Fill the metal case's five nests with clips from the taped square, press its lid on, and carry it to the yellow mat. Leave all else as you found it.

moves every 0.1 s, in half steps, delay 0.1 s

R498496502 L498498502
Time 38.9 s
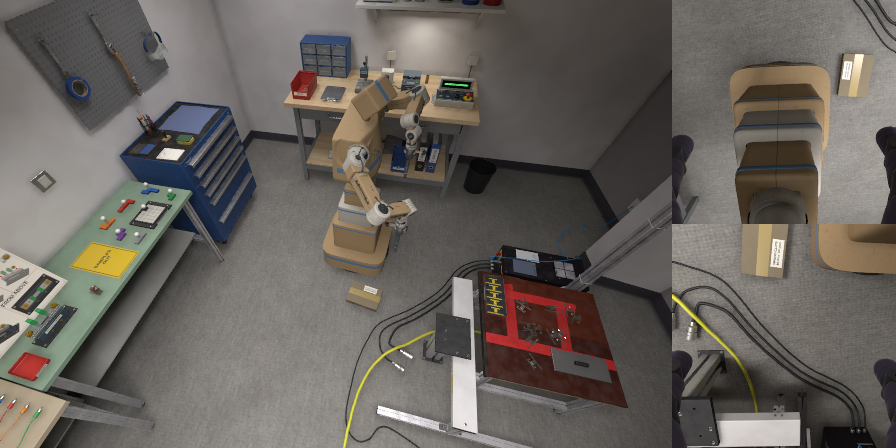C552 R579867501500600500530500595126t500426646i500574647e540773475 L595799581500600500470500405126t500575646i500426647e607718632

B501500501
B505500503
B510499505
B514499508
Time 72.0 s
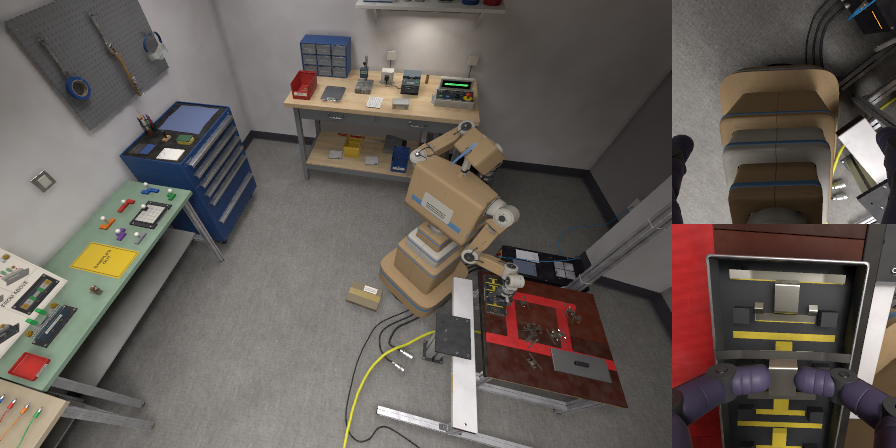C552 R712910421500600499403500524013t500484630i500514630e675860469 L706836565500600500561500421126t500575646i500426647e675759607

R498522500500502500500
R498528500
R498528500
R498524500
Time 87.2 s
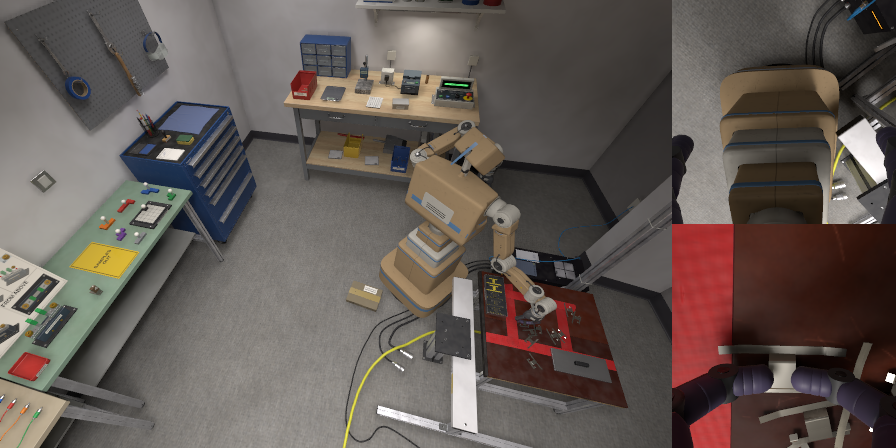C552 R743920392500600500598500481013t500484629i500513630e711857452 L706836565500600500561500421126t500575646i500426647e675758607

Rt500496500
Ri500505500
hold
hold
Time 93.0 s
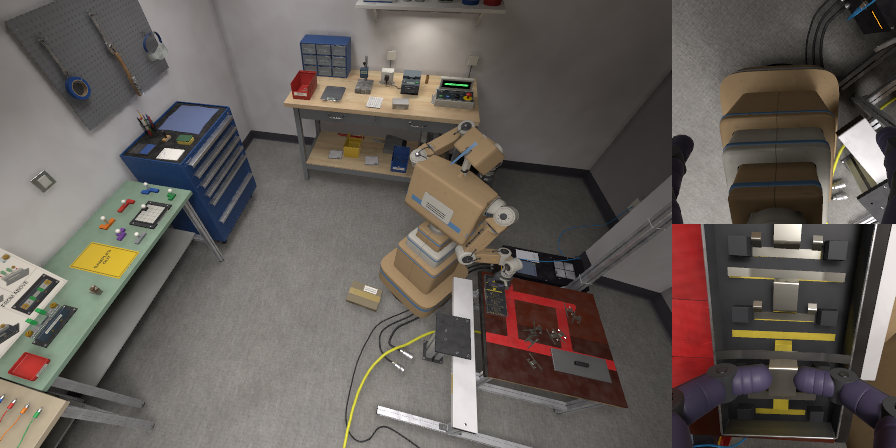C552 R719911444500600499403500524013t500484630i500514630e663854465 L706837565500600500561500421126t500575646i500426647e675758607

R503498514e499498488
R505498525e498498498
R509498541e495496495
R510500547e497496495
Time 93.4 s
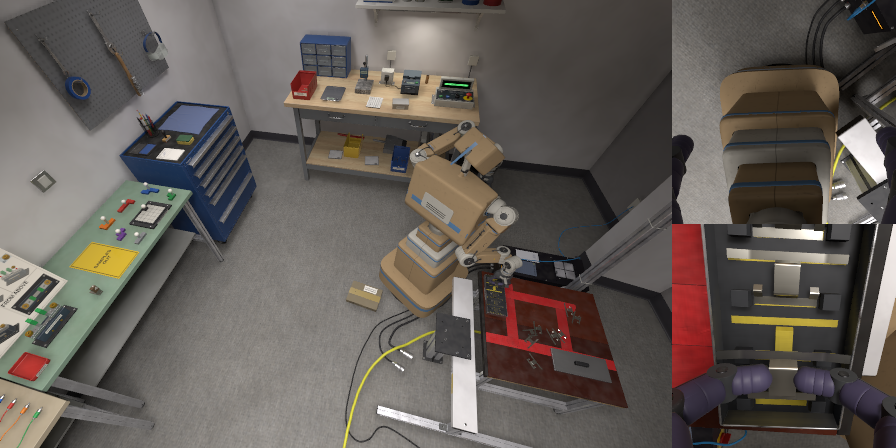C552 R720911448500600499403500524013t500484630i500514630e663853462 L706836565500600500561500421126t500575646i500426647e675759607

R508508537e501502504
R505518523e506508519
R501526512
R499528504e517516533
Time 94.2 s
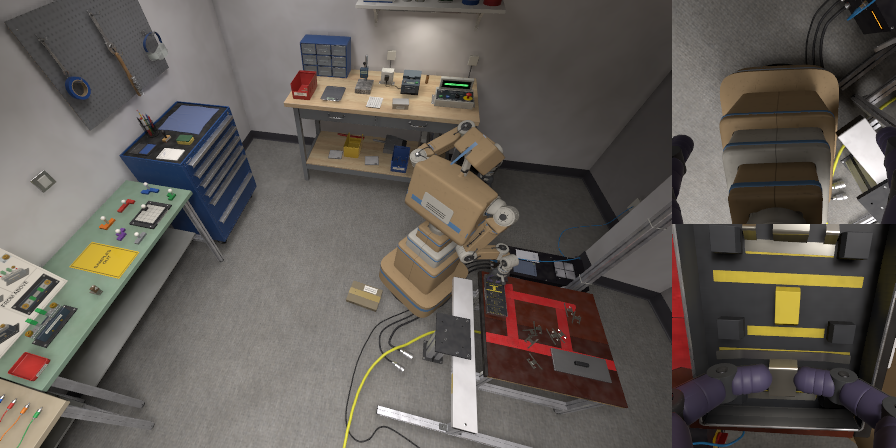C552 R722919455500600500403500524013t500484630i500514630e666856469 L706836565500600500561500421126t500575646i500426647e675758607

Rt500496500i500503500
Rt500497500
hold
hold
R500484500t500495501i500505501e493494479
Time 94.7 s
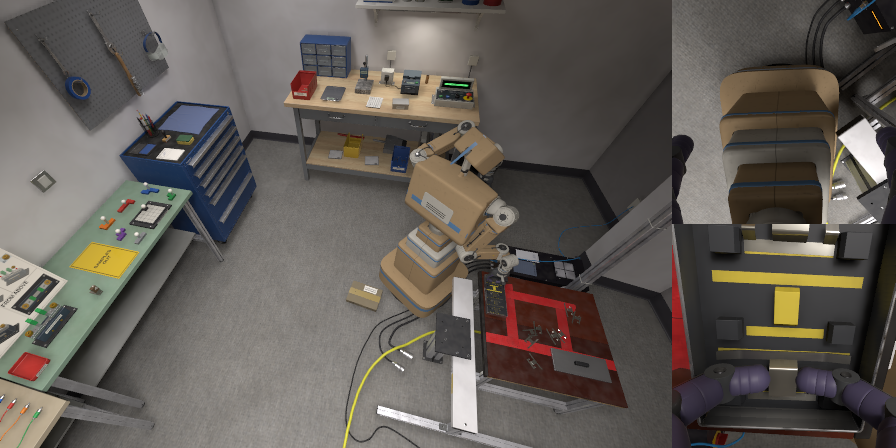C552 R722919455500600499403500524015t500483629i500515630e666856469 L706836565500600500561500421126t500575646i500426647e675758607

R502468498500500502500t500494501e484486463
R503454495500498502500t500497500e484482446
R504446491502494500500t500501500e493482440
R516456470502480500500t500501500
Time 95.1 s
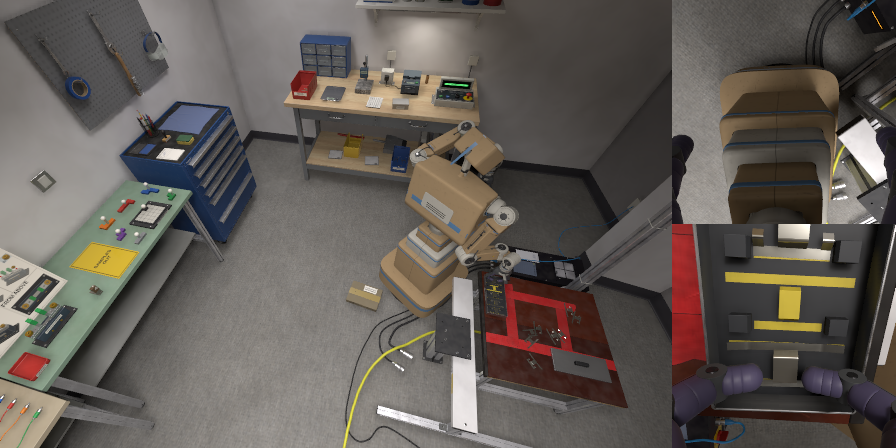C552 R723914454499600499403499524025t500478630i500519631e664854462 L706837565500600500561500421126t500575646i500426647e675759607

R532468448502464500500t500501500
R548474427502450500500
R556474415500440500500e570522483
R559474412498438498500e581538536
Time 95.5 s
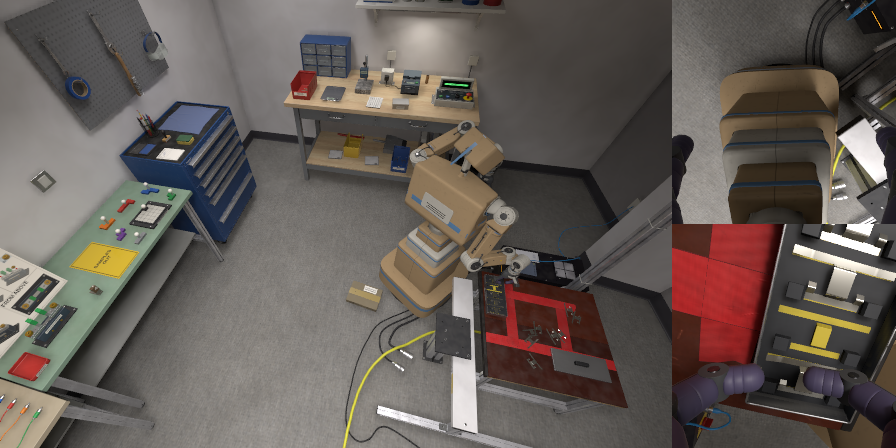C552 R729906444500600500400500499024t500479630i500520631e671854453 L706836565500600500561500421126t500575646i500426647e675759607

R555474413498442498500e598546577
R551476414498440500500e621534568
R553478411498436500500e627512522
R558476406498434498500e611490472
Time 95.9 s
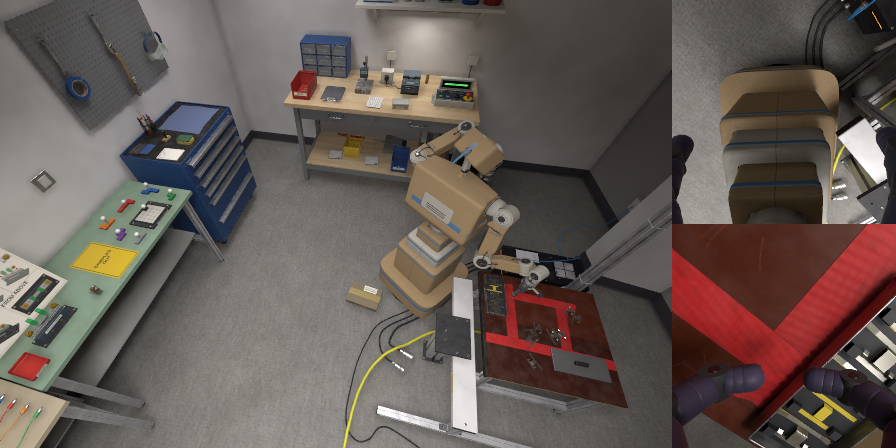C552 R743901422499600501414500449024t500479630i500520631e700862464 L706836565500600500561500421126t500575646i500426647e675759607

R559474404498436498500e590474442
R559472404498436498500
R560472406496434499500
R560470406496434499500
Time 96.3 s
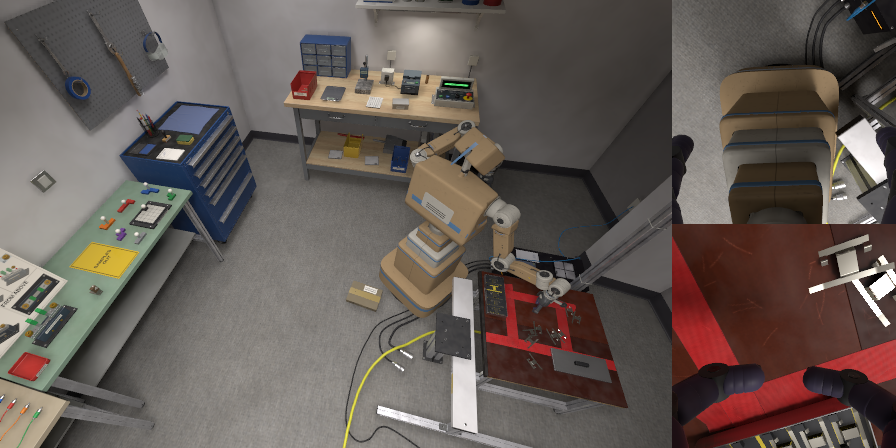C552 R756896401499600502448501415024t500479630i500520631e718855449 L706836565500600500561500421126t500575646i500426647e675759607

R561470403498436498500
R558472408498438498500
R550474418495444497500
R537478435495456497500
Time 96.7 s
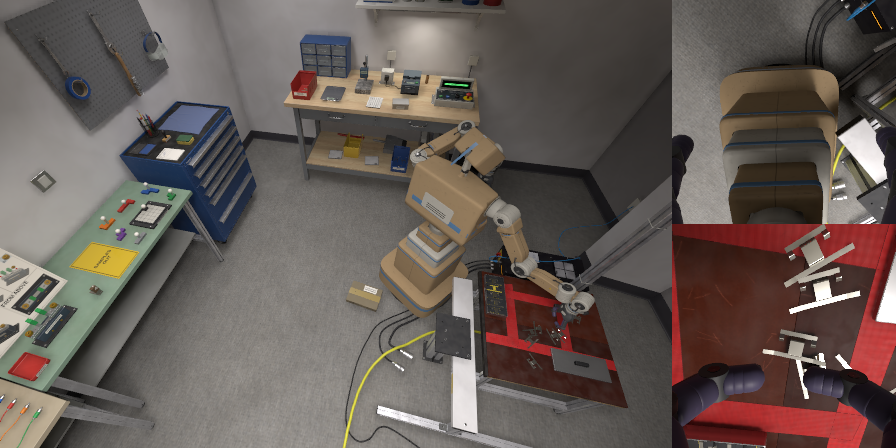C552 R769891381499600502492502400024t500479630i500520631e730838433 L706836565500600500561500421126t500575646i500426647e675759607

R525484456498470498500
R513490477498484498500
hold
R499494496
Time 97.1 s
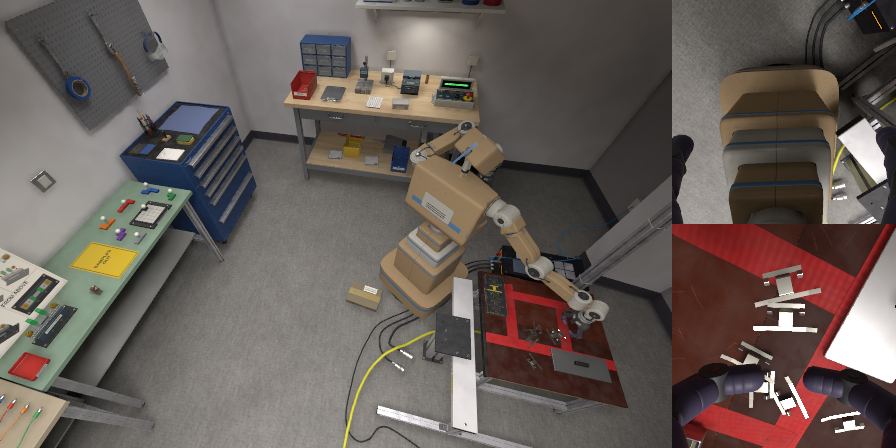C552 R774889374499600501512502401024t500479630i500520631e733828427 L706836565500600500561500421126t500575646i500426647e675759607

R498496498
hold
R496502501 L496504501
R496516501e505520505 L496518501e506524499
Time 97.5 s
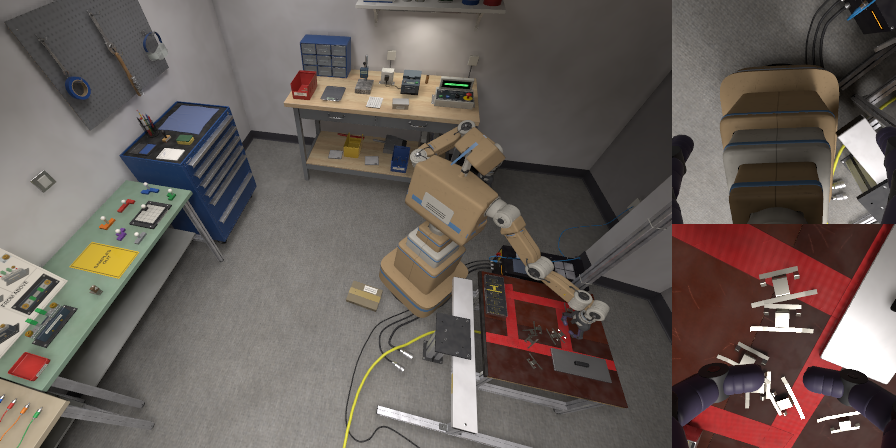C552 R774889373499600501512501401024t500479630i500520631e733828427 L706836565500600500561500421126t500575646i500426647e675759607

R496532501498500500500e508538507 L498536500e508544500
R498544502e509542506 L498548500e510552500
R498544500e509536504 L498544500e508548500
R496542501e509536502 L496544499e508546500
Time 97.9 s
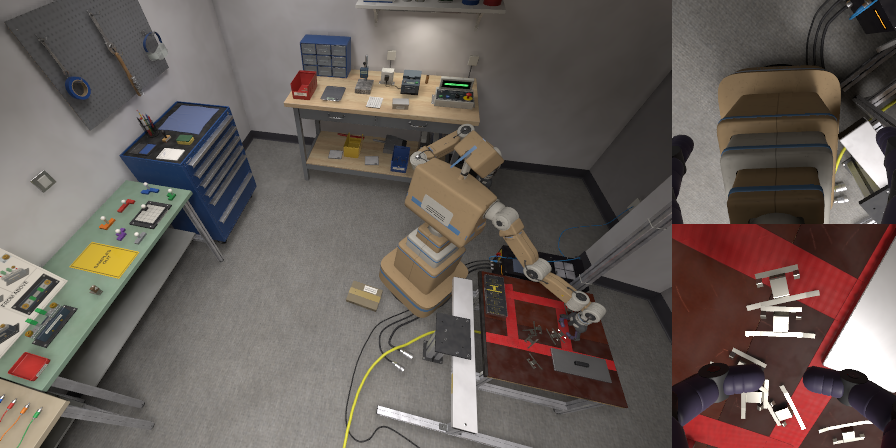C552 R774898373499600500512500401024t500479630i500520631e735838428 L707846565500600500561500421126t500575646i500426647e677769608

R498536500e509536502 L496540499498500500500e508542500
R498534502e509536502 L498540500498500502500e508544500
R498532502e509536502 L498540502498500502500e508546500
R498520502e509532502 L498526500e504536501
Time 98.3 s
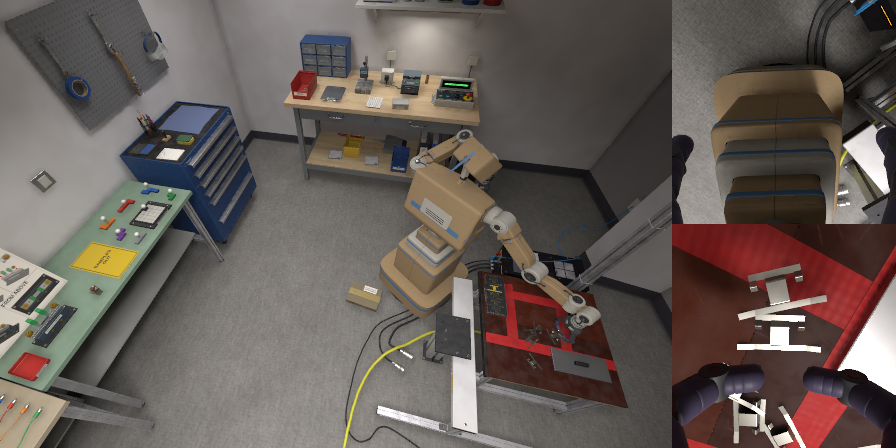C552 R774906373499600500512500401024t500479630i500520631e736844429 L706854565499600499561500421126t500575646i500426647e678777609

R498506502e506516501 L496510501
Re504500499
hold
hold
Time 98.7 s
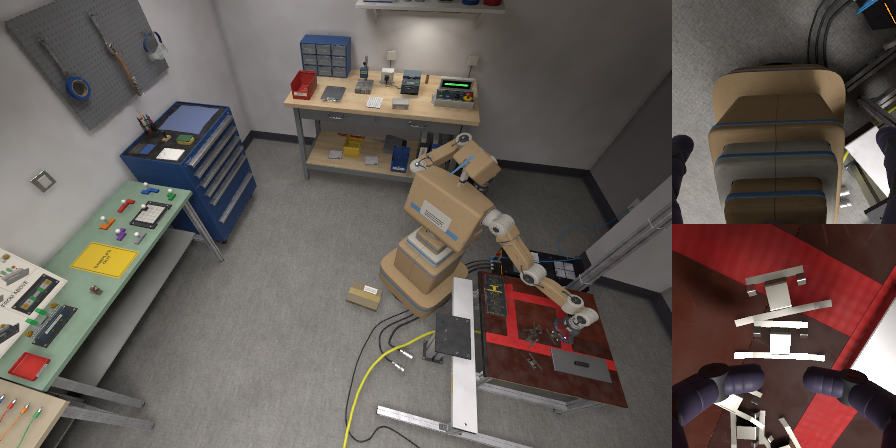C552 R774909373499600500512500401024t500479630i500520631e736849429 L706858565499600499561500421126t500575646i500426647e679781610

hold
R497510503502500500500
R497522507
R500532508
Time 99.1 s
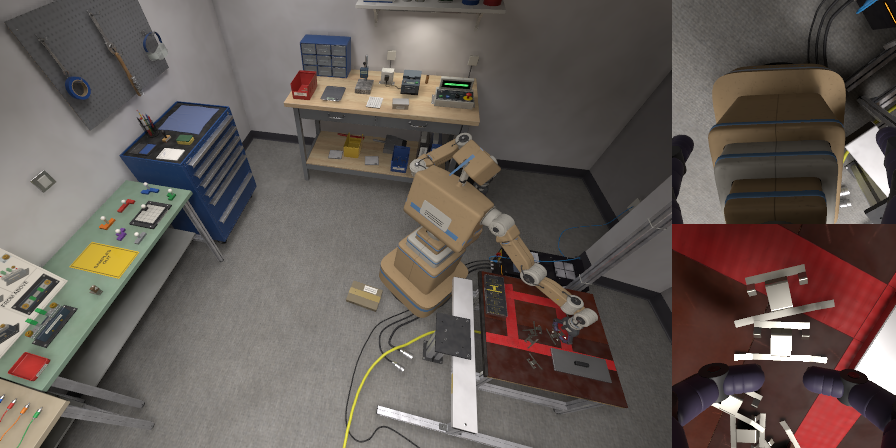C552 R774911374499600501512501401024t500479630i500520631e737849429 L706858565498600499561500421126t500575646i500426647e679781610

R499538506 L498498500
R499534504
R497526503
R497512503
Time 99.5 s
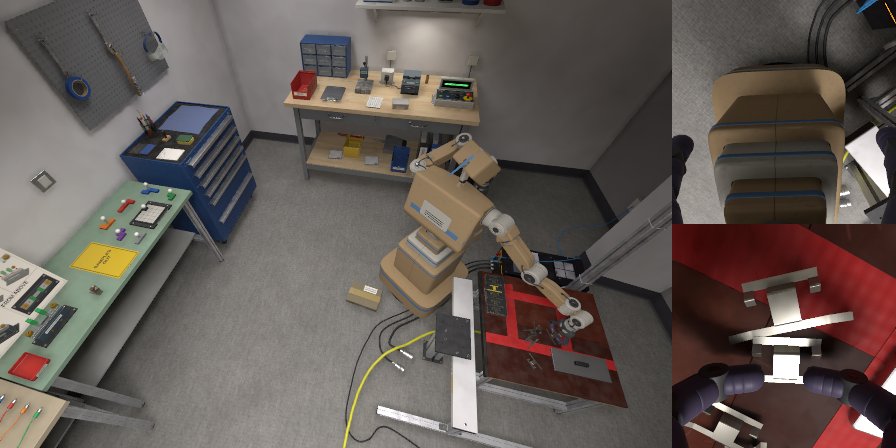C552 R775919374499600501512501401024t500479630i500520631e737848429 L706858565498600499561500421126t500575646i500426647e679781610

hold
R498496500
Rt500505500i500495500
hold
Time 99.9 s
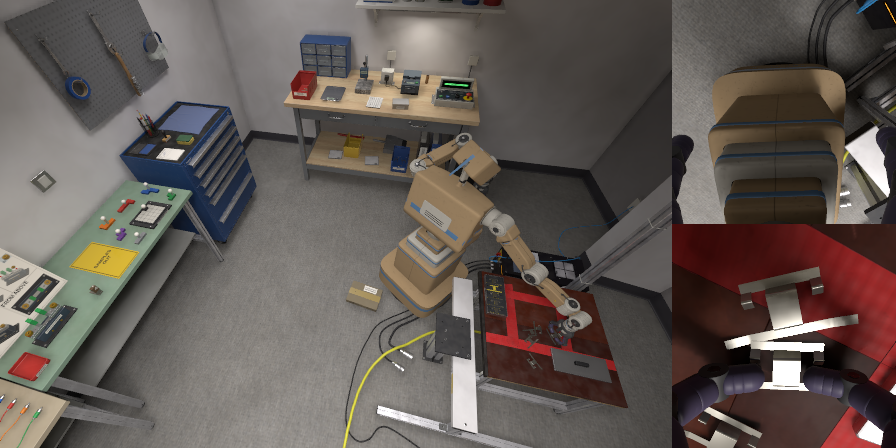C552 R775920374499600501512501401022t500480630i500519631e738847429 L706858565498600499561500421126t500575646i500426647e679781610

Ri500495500
Rt500503500i500497500
R497496503t500500499i500497498
Rt500501498i500495497
hold
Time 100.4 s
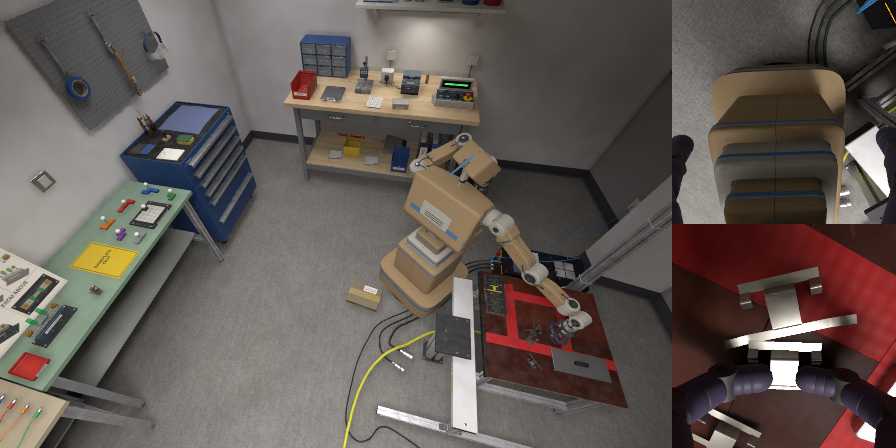C552 R775920374499600501512501401014t500484630i500514630e738847429 L706858565498600499561500421126t500575646i500426647e679781610

R492494502t500502499i500496499
R487492499t500502500
R485496499t500502500
R485498499
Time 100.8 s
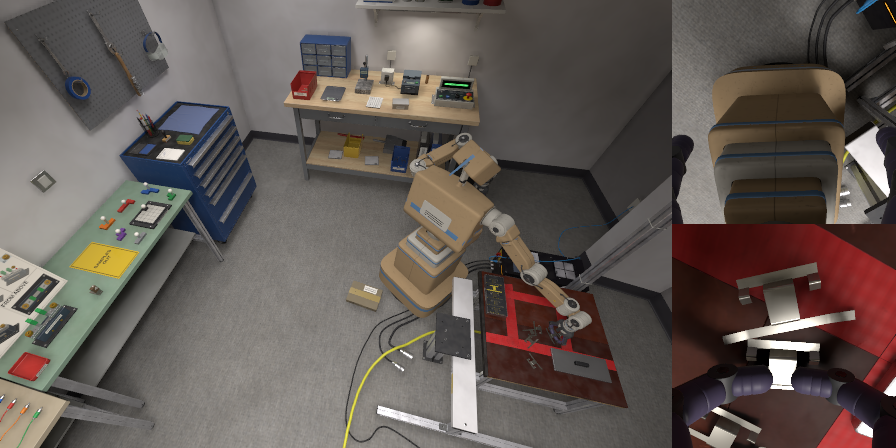C552 R774920374499600501512501401010t500485629i500512629e737848429 L706858565498600499561500421126t500575646i500426647e679781610

Rt500500499i500499500
Rt500498500i500501500
Rt500496500i500504500
R496496501t500495501i500505500
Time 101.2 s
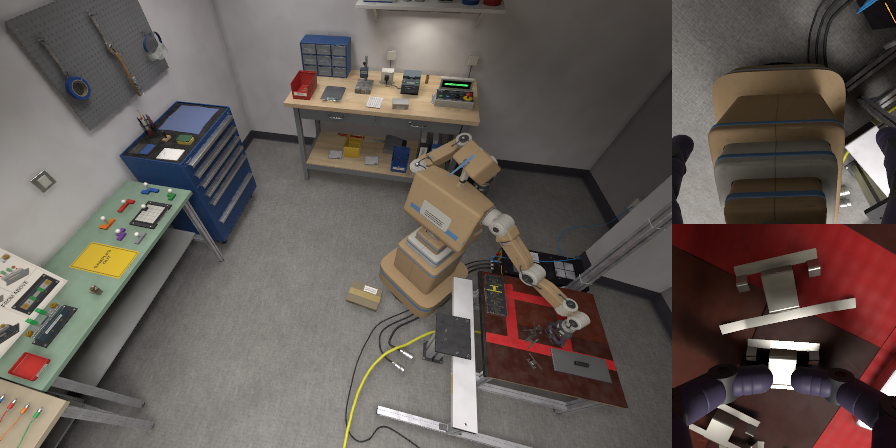C552 R772920374499600501512501401011t500484629i500512629e736849429 L706858565498600499561500421126t500575646i500426647e679781610

Rt500497500i500506500
Rt500498500
Ri500503501
Rt500499501i500502501
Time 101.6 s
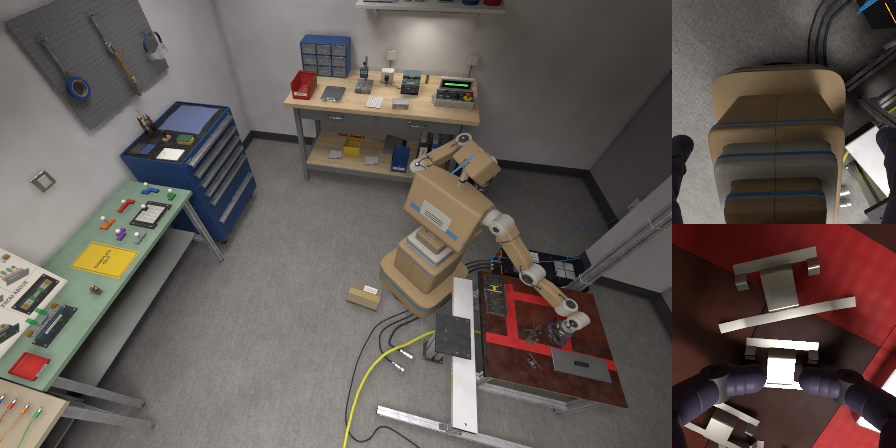C552 R772920373499600501512501401021t500480629i500518629e736849429 L706858565498600499561500421126t500575646i500426647e679781610

hold
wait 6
R497496507498502498500
R498496509498506498500
R497504507
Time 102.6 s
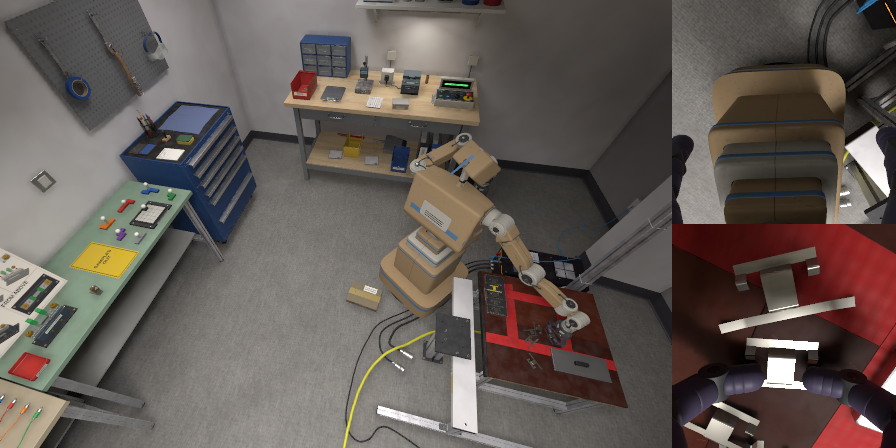C552 R772920374500600500510500401024t500479630i500519630e735852431 L706858565498600499561500421126t500575646i500426647e679781610

R497508505500502500500
R497504503
R498500502
Rt500506500i500495500
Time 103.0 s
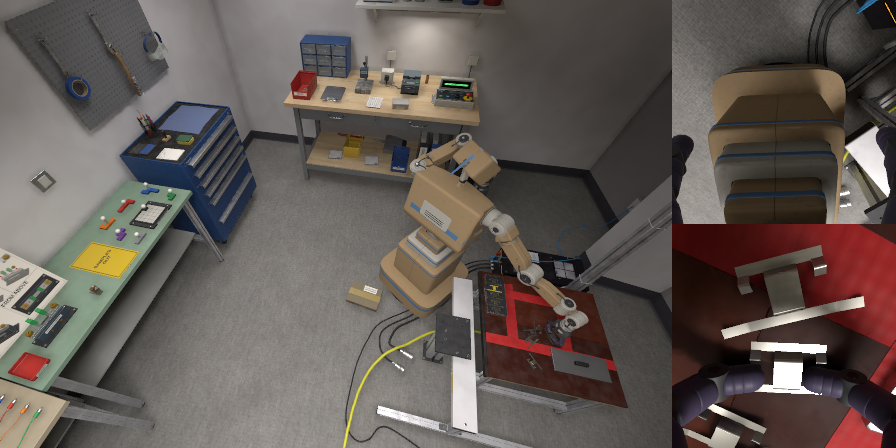C552 R772921375500600499509500400023t500479630i500519630e735852431 L706858565498600499561500421126t500575646i500426647e679781610

hold
hold
Rt500500501i500499500
Rt500499500i500497499
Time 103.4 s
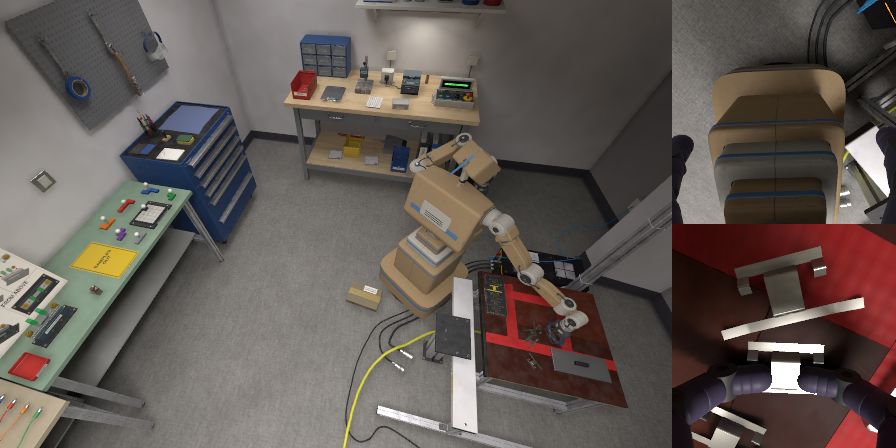C552 R772921374500600499509499400015t500484630i500516630e735852431 L706858565498600499561500421126t500575646i500426647e679781610

Rt500501498i500494497
hold
Rt500503499i500494498
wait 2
R496492501t500504499 L498492500
R498478502e505476497 L498478500e497480495
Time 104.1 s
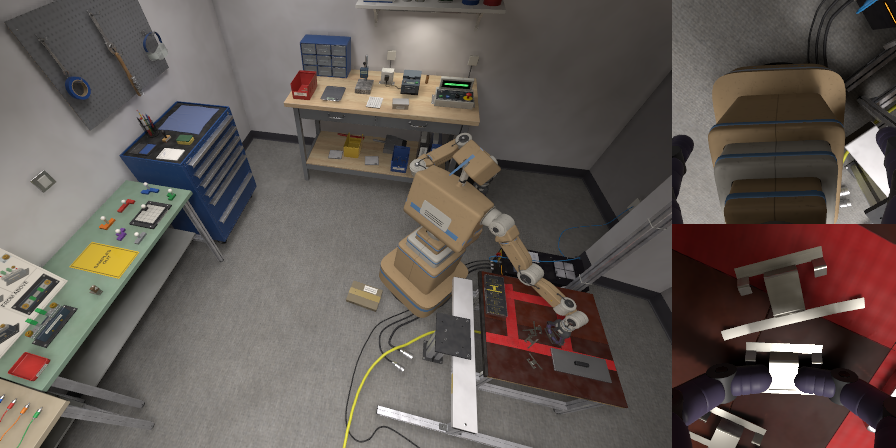C552 R772921375500600499509500400013t500484629i500514630e735852431 L706858565498600499561500421126t500575646i500426647e679781610

R498462502e505454497 L496462501e494462493
R498448502e505446497 L496452501e494454493
R496448501500500500500e503448497 L496452501e496456491
R496454501e503450495 L498458500e496460493
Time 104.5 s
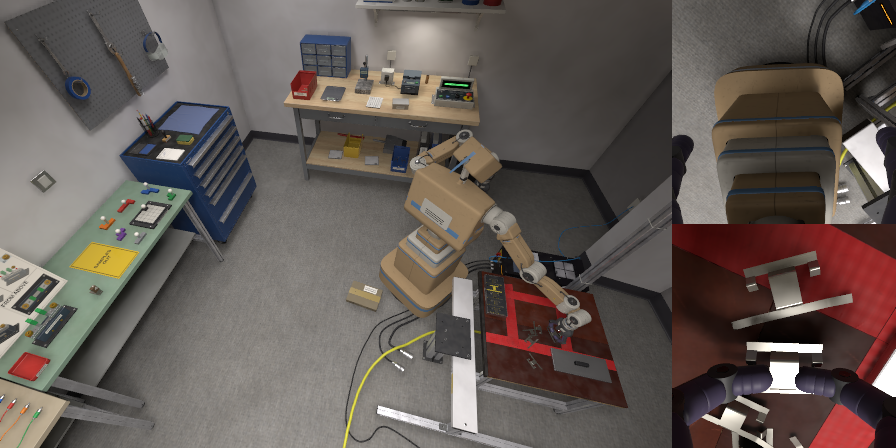C552 R772913375500600500509500400013t500485629i500514630e736842431 L706849565498600499561500421126t500575646i500426647e677772609

R496468501e503456495 L498472500e499472494
Re505476497
hold
hold
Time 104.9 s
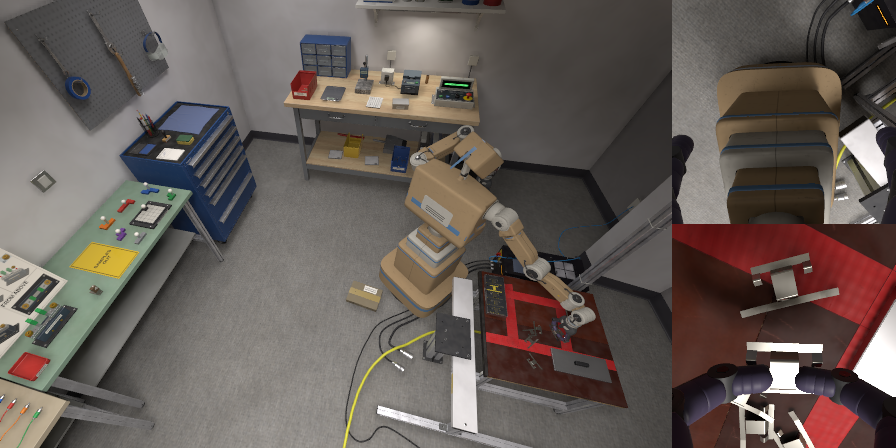C552 R772909375500600500509500400013t500485629i500514630e736837430 L706845565498600499561500421126t500575646i500426647e677768608

hold
R496494501
hold
Re491504498
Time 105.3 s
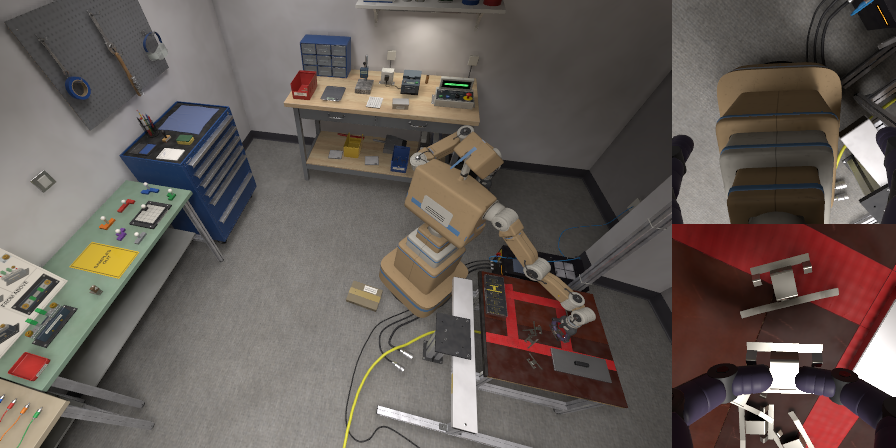C552 R772909374500600500509500400013t500485629i500514630e736837430 L706845565498600499561500421126t500575646i500426647e677768609

Re485508497
Re484506493
hold
Re489498488
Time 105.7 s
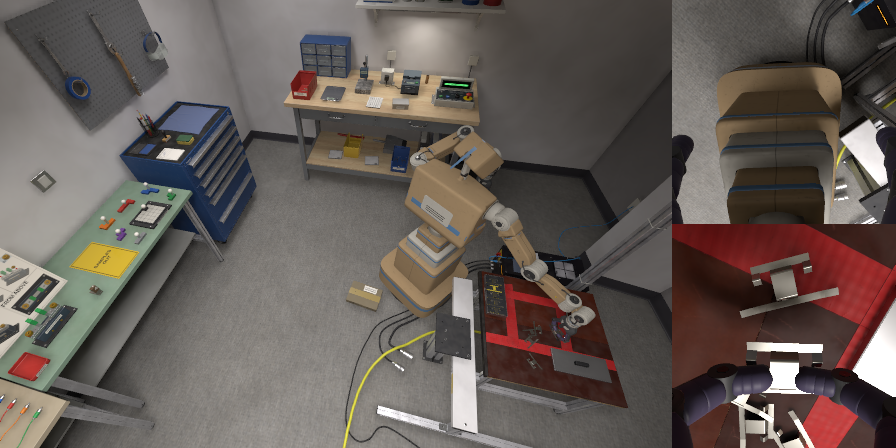C552 R772909375499600500509500400013t500485629i500514630e733839430 L706845565498600499561500421126t500575646i500426647e677768609

R493496508500496498500
R485496517500492498500
R474498534502484500500
R460498551502474500500
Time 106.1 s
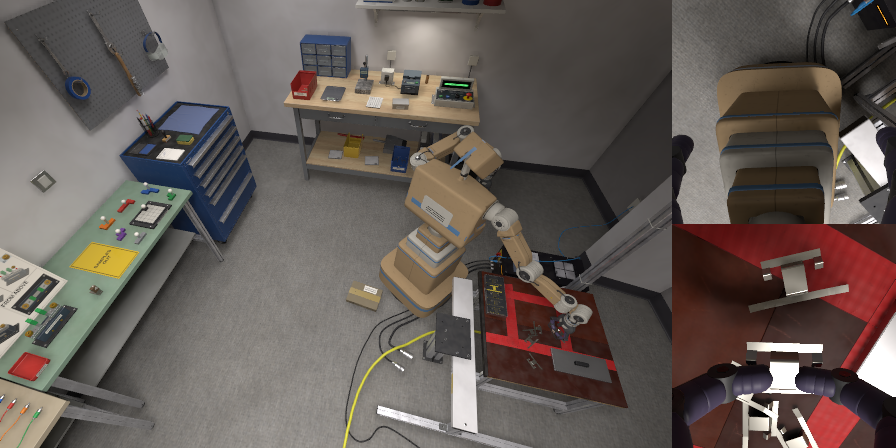C552 R769909378500600499515500401013t500485629i500514630e729846433 L706845565498600499561500421126t500575646i500426647e677768609

R449498568502466500500
R436500583502458500500
R429500591500452500500
R426500593500450502500e480548598
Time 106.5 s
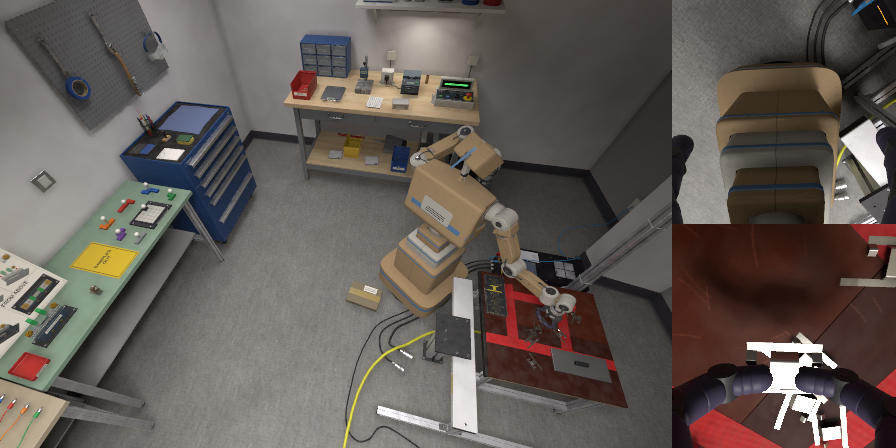C552 R758909392501600499539499408013t500485629i500514630e722858445 L706845565498600499561500421126t500575646i500426647e677768608

R428500593502452502500
R428502593502452502500
R428502595503452503500
R426502595503450503500
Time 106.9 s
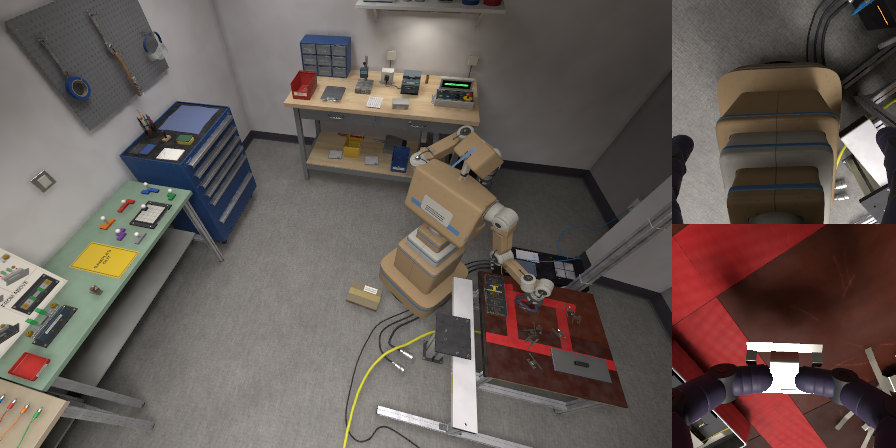C552 R741909415500600498573499431013t500485629i500514630e718868474 L706845565498600499561500421126t500575646i500426647e677768608

R428500593502450502500
R430500593502452502500
R436500585502456502500
R444500573502462502500
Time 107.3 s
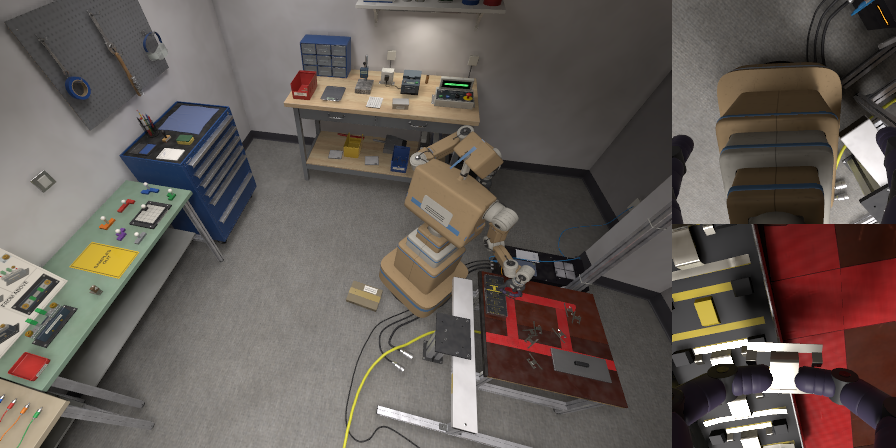C552 R727910432500600499590499457013t500485629i500514630e715867492 L706845565498600499561500421126t500575646i500426647e677768608

R458500554502472502500e498482560
R471500537500480502500e514482538
R484498520500490502500e514488519
R493498508502496500500
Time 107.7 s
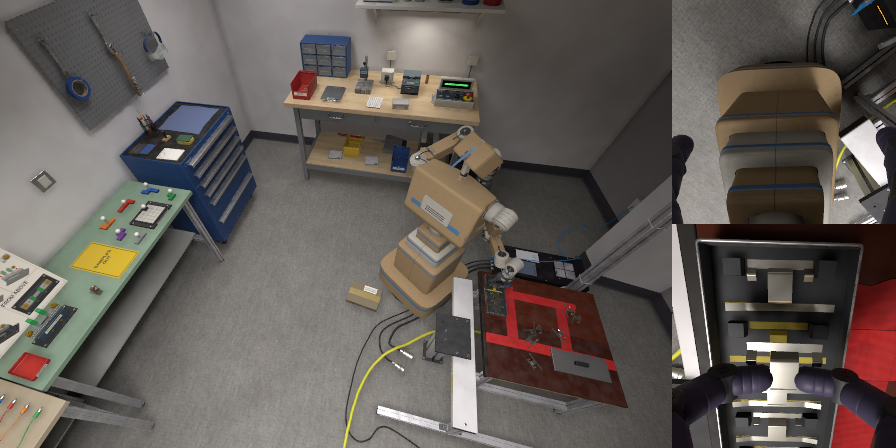C552 R719910443500600499597500475013t500485629i500514630e716863507 L707845565498600499561500421126t500575646i500426647e677768608

R496498501
hold
hold
R498504500
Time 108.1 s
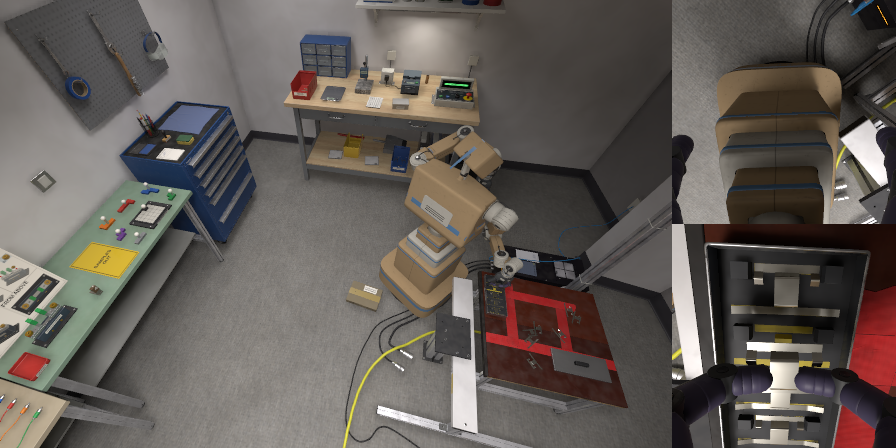C552 R719910443500600500597500476013t500485629i500514630e716863506 L706845565498600499561500421126t500575646i500426647e677768608

R498518500500500502500
R496528501e492504500
R496530501e503500497
R498526500500502498500e499502496
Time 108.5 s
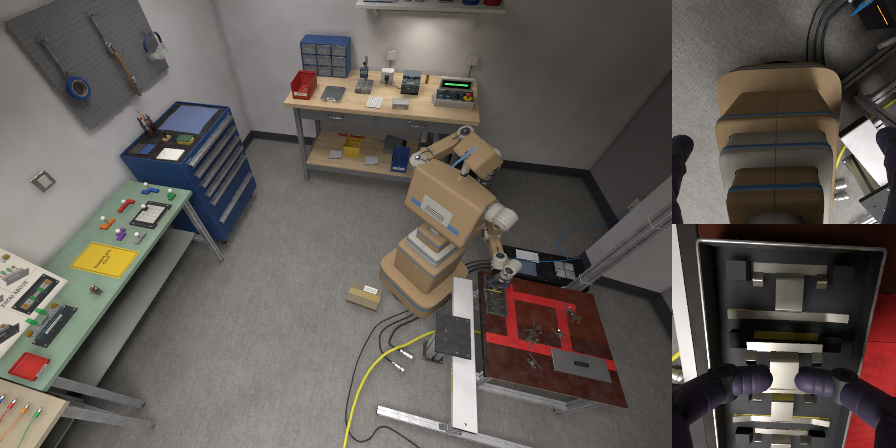C552 R719916444499600500597501476013t500485629i500514630e715863506 L706845565498600499561500421126t500575646i500426647e677768608

R498522500i500494497e493504497
R498512500t500502499i500497499e495502497
R498502500t500499500i500501500e498500498
Rt500497500i500502500
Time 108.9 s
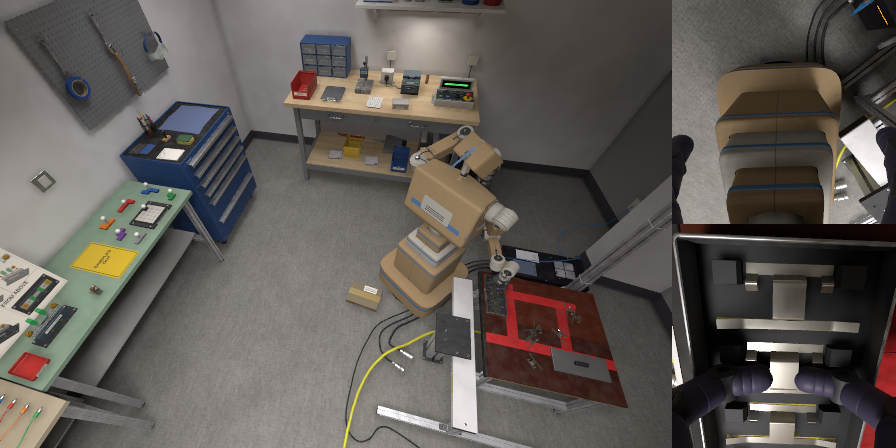C552 R719919444499600500597501475013t500484629i500515630e714864505 L706845565498600499561500421126t500575646i500426647e677768608

Ri500503500
Ri500502500
hold
Rt500497501
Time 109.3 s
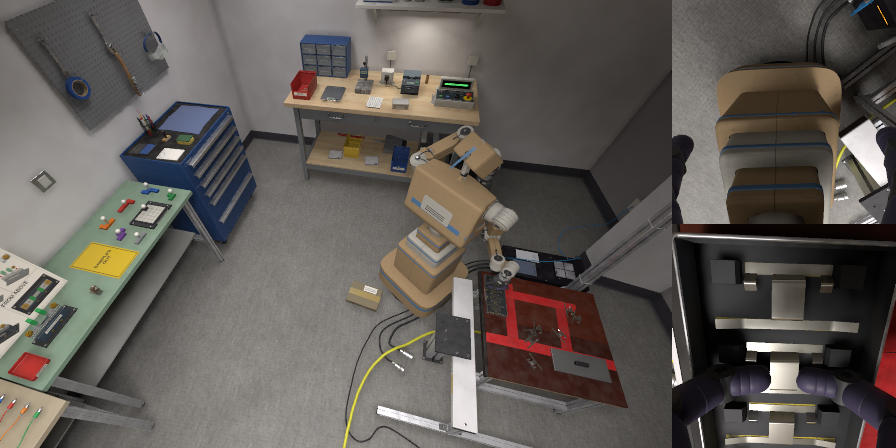C552 R719919443499600500597501475015t500484629i500516630e714864505 L706845565498600499561500421126t500575646i500426647e677768608

Ri500503501
Rt500496501
hold
Rt500496501i500504501
Rt500496501
Rt500495501
